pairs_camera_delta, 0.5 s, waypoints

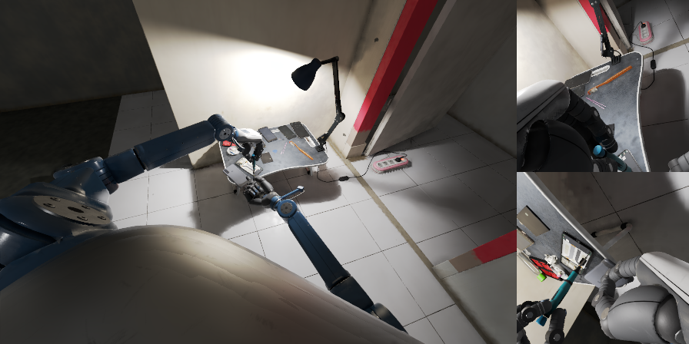R -44 8 977, -62 -77 16, -25 39 89, 0, tips 46 111 135, 41 156 173, 7 57 91, -14 54 83, -31 53 78. L -27 -68 1015, 6 64 77, -73 55 -40, 5, tips 21 -54 177, 34 -80 178, 8 -81 177, -14 -61 79, -32 -60 72. Camera 1115, 0 -65 -76

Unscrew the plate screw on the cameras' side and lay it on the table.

R: position x=+0 y=+0 z=+0 thumb thumb_x=+0 thumb_y=+1 thumb_z=+0 index index_x=+0 index_y=+0 index_z=+0 middle middle_x=+0 middle_y=+0 middle_z=+0 ring ring_x=+0 ring_y=+0 ring_z=+0 little little_x=+0 little_y=+0 little_z=+0 | L: position x=+1 y=+2 z=+2 rotation rx=+0.7 ry=-6.1 rz=-6.7 grip=-5 thumb thumb_x=+2 thumb_y=-14 thumb_z=-4 index index_x=-2 index_y=+7 index_z=-3 middle middle_x=+0 middle_y=+8 middle_z=-3 ring ring_x=+0 ring_y=+0 ring_z=+0 little little_x=+1 little_y=+0 little_z=+0
